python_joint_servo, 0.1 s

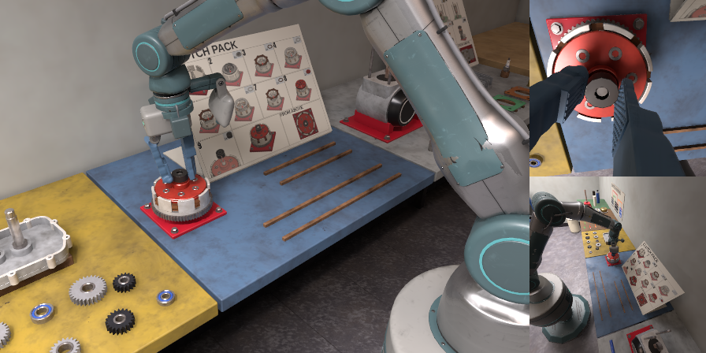R joints -12 34 87 -5 62 -140, 611 106 95, -4 -9 -100, -42 -90 10, 30. Torso joints 45. Base. Camera -58 589 584, 59 -62 -52, -72 -69 1
arm.servo_j([-0.213, 0.596, 1.519, -0.089, 1.085, -2.451])
arm.gripper.move(0.030)
torso.move(0.045)
base.move(0.000, 0.000, 0.000)

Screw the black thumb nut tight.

arm.servo_j([-0.212, 0.599, 1.515, -0.084, 1.092, -2.390])
arm.gripper.move(0.021)
